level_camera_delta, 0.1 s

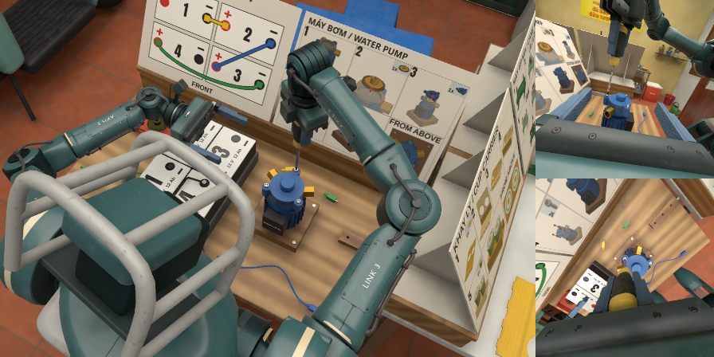R 97 849 633, 2 100 2, 44 1 -90, 29. L -55 920 666, 88 1 -47, -47 -1 -88, 110. Base. Camera 1163, 3 85 52, 100 -3 0

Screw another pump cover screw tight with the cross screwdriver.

R500503500500500500471 L500500500 B500500500
